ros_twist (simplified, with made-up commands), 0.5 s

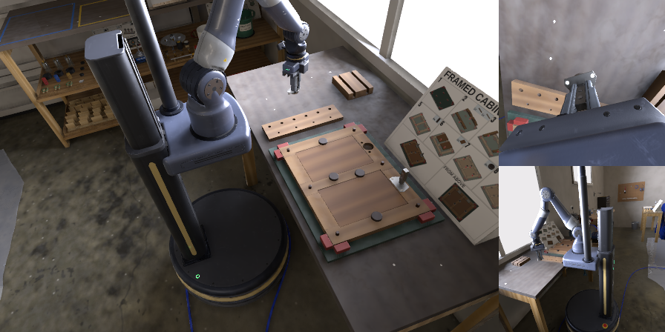R 417 131 92, 0 1 -100, 82 57 0, 15. Base. Camera -22 -867 846, 14 66 -74, 94 -31 -10

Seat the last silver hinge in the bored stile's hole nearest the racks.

twist: {linear: {x: 0.073, y: -0.192, z: -0.001}, angular: {x: 0.00, y: 0.01, z: 0.58}}
gripper: {position: 0.000}
cmd_vel: {linear: {x: 0.000, y: 0.000}, angular: {z: 0.000}}
